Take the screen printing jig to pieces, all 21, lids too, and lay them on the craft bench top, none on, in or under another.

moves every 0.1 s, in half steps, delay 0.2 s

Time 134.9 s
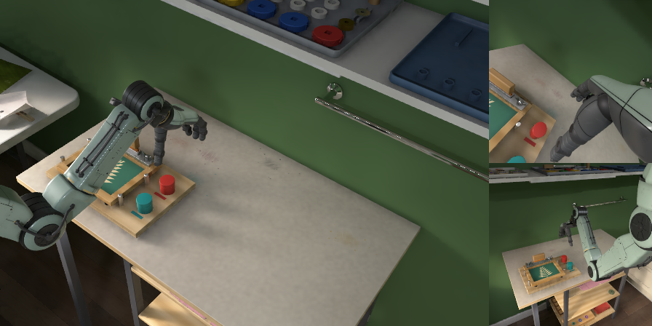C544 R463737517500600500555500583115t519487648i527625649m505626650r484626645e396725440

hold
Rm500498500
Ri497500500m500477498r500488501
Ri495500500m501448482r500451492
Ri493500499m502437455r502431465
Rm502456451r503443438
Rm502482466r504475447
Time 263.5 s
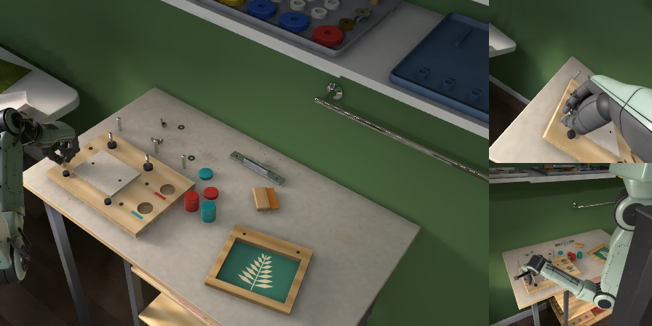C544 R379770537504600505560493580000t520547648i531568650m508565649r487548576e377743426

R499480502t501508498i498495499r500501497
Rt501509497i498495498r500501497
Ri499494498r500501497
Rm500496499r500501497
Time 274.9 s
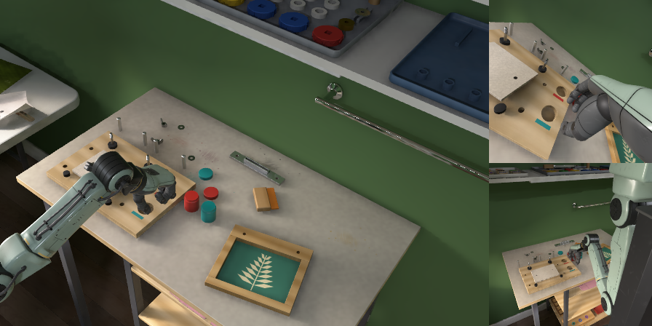C544 R451767491501600502560498580040t520533649i531599650m508585650r487548580e373743415

R554526448t500502500i500495500m500495500
R548534454t500502500i500495500m500495500
R530534472t500502500i500494500m500495500
R512530487t500503500i500494500m500495500
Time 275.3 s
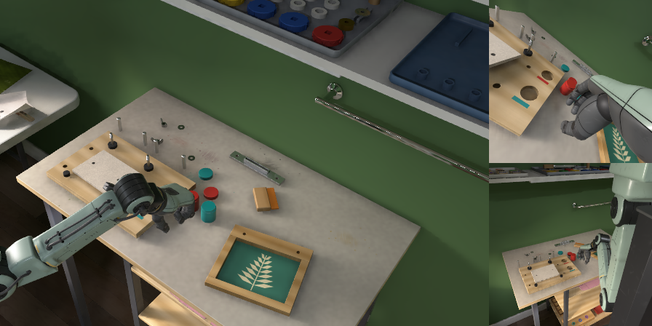C544 R464771478501600501560498580031t520535649i531592650m508579650r487548580e375743418

R504520495i500494500m500495500
R499514497t500503500i500494500m500495500
Rt500503500i500494500m500495500
Rt500503500i500494500m500495500
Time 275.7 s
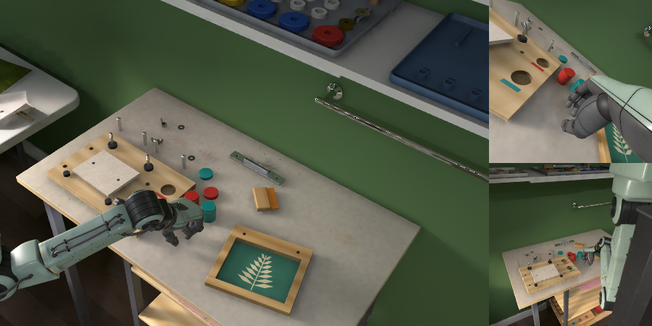C544 R468777474501600501560499580021t520538649i531585650m508573650r487548580e375743419

Rt500504500i500494500m500495500
Rt499504500i500494500m500495500
Rt499504500i500494500m500496500
Rt500504500i500494500m500497500
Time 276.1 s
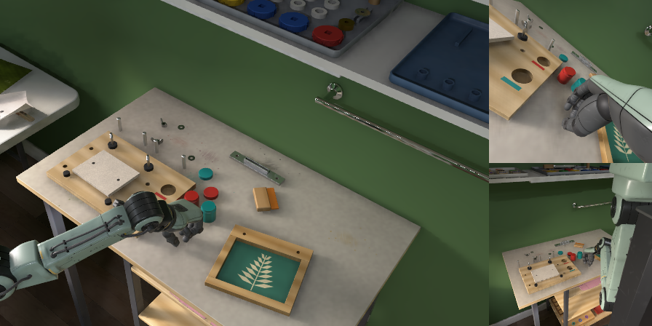C544 R468778474501600501560498580011t520542649i531577650m508566650r487548580e375743418

Rt500504500i500494500
R499494502t500497500i500498500m500507500
R496476505t500492500i500504500m500511500
R485458514t500489500i500508500m500513500
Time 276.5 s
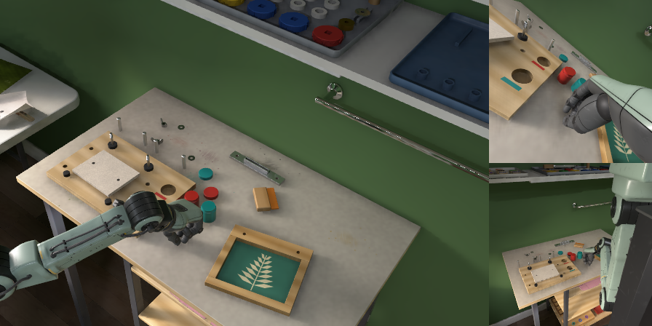C544 R468778474501600501560498580000t519547649i531570650m508562650r487548580e375743418

R462454534500502500500t500488500i500510500m500512500
R443458555498502499500t500489500i500511500m500511500
R433468567498502499500t500489500i500511500m500511500
R431476571501502498500t500489500i500511500m500511500
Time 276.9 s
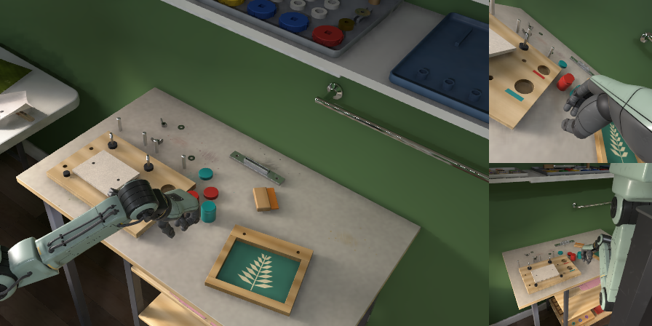C544 R464770478502600501561498580021t519536649i531576650m508576650r487548580e374743418

R432482569501500498500t500488500i500511500m500511500
R431486566500500500500t500488500i500511500m500511500
R433490567500502500500t500489500i500510500m500511500
R435490567t500489500i500510500m500510500
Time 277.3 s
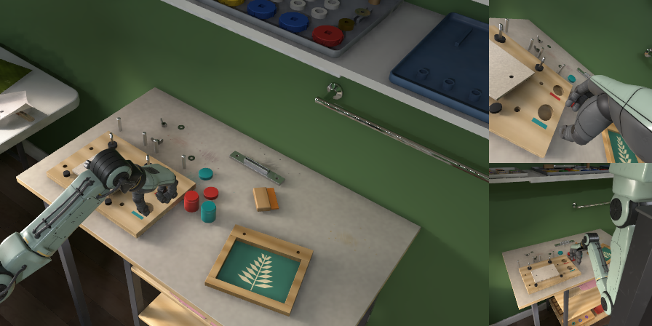C544 R449764493504600499562498579050t519522649i531591650m508591650r487548580e373743415

R432492569500500500500t500489500i500510500m500510500
R431496571500500500500t500489500i500511500m500510500
R431502571500502500500t500489500i500511500m500511500
R428506568500502500500t500489500i500511500m500511500
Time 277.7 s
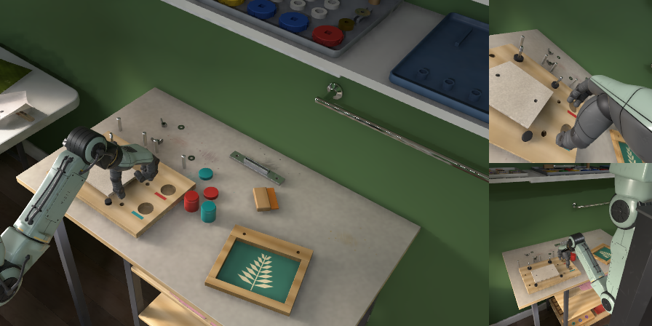C544 R434762508505600498563498578078t519508649i531604651m508604650r487548580e376743416

R435508561500500500500t500489500m500511500
R448510551500500500500t501490499i500506500m500510500
R466508533i500506499
R482508517i500505499
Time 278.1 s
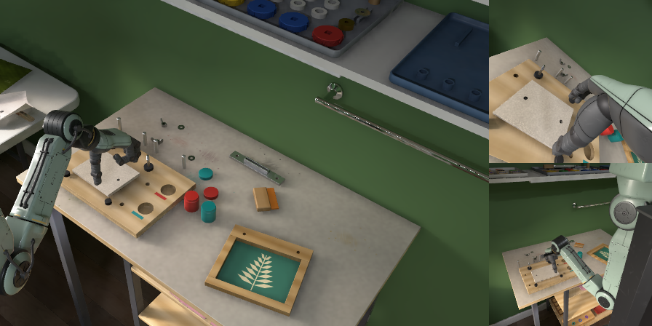C544 R418763523506600498564498577107t519493649i531619651m508619650r487548580e379743423

R492506506
hold
R498502499500500500500
hold
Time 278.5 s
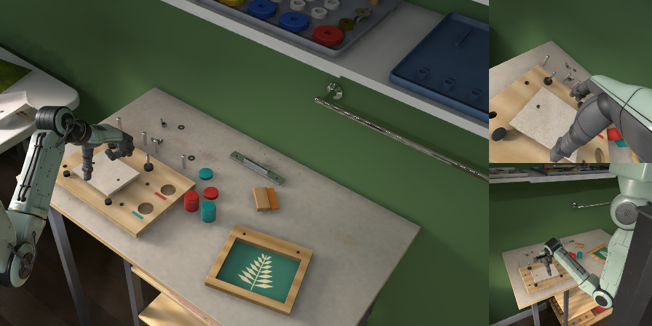C544 R413765528506600497564498577115t520487647i531625649m508625650r487548580e380743426

hold
Ri497506498m497507499
Rt499497499
hold
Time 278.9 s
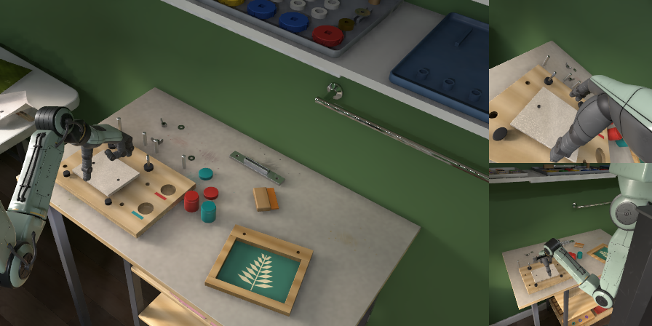C544 R413765528506600497564498577115t520487647i531624650m508625650r487548580e380743426

Ri499503499
Ri500503499
hold
hold
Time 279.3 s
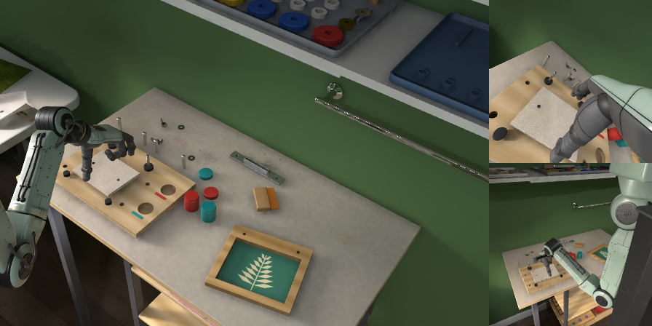C544 R413765528506600497564498577115t519484647i528629648m505632649r487548580e380743426

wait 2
R501516498
R501530496
R501534498
R500530500
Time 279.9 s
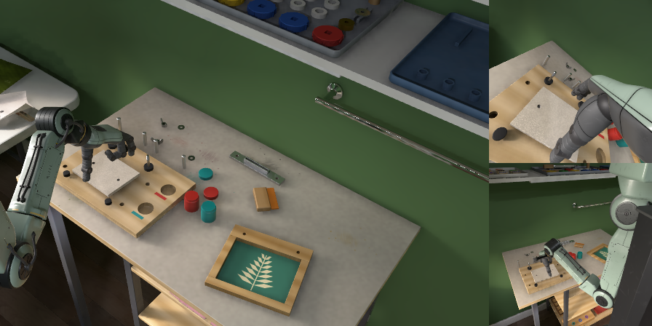C544 R413767528506600497564498577115t519484646i528631647m505632649r487548580e379743425

R498526499
R498516499
R500508500
hold
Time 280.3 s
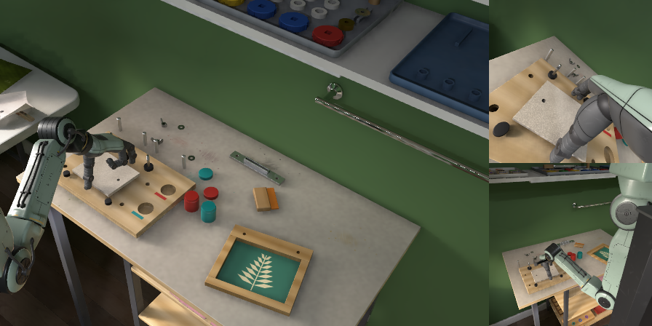C544 R413773528506600497564498577115t519484646i528631647m505632649r487548580e379743423

hold
hold
Rt500506502i503491503m503490501
Rt500508503i503490503m503489501
hold
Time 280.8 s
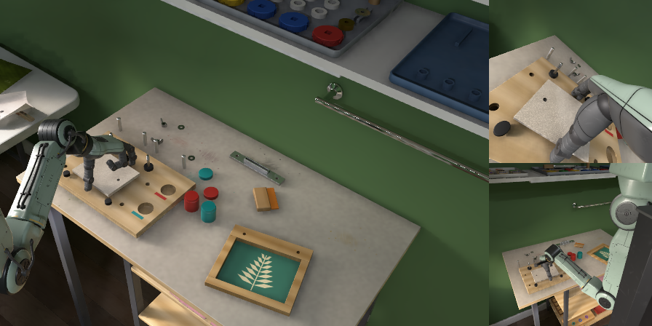C544 R413775528506600497564498577115t519484646i528631647m505632649r487548580e379743422

Rt500499500i501503499m501496500
Rm500496500
Rt500504501i500501500m500501500
Rt500513503i500497501m500498500r500500499
Rt500521504i500492502m500493500r500500496
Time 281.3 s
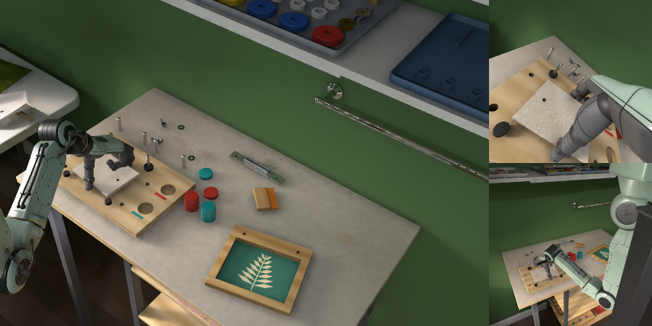C544 R413774528506600498564498577115t519486647i530623650m508621650r487548580e379743422

Rt500525504i500488503m500488500
Rr500500496
Rm500488501r500500497
Rr500500497
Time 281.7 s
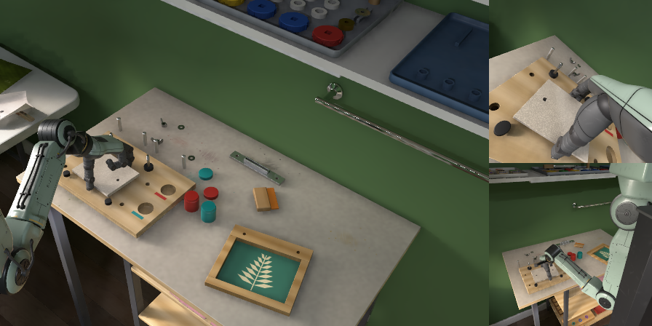C544 R413774528506600497564498577112t519491648i531622650m508621650r487548577e379743422

Rr500501497
hold
Rr500501497
hold
